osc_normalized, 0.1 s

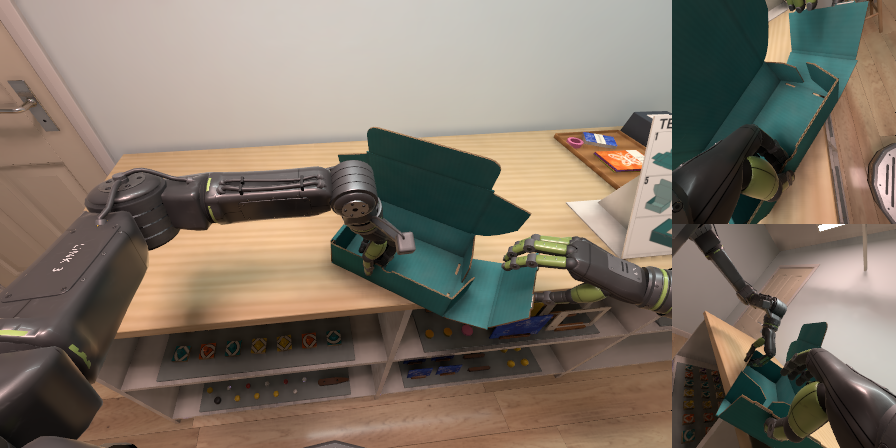R 430 -234 969, 21 63 -75, 24 71 66, 65, tips 15 7 124, 21 86 125, 4 87 125, -13 84 122, -27 83 111. L 454 13 900, -19 18 -96, -71 65 26, 0, tips 16 -39 123, 20 -55 125, 4 -50 124, -12 -46 120, -28 -51 109. Base. Head 12 46. Camera 101 15 1384, 68 14 -72, 20 -98 0

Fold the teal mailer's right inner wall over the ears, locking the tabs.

[-0.017, -0.062, -0.031, 0.091, -0.038, -0.012, 0.12, 0.000, 0.000, 0.000, 0.000, 0.000, 0.000, 0.000, 0.000, 0.000, 0.000, 0.000, 0.000, 0.000, 0.000, 0.000, 0.000, 0.000, 0.000, 0.000, 0.000, 0.000, 1.00, 0.000, 0.000, 0.000, 0.000, 0.000, 0.000, 0.000, 0.000, 0.000, 0.000, 0.000, 0.000, 0.000, 0.000, 0.000, 0.000, 0.000, 0.000, 0.000, 0.000]
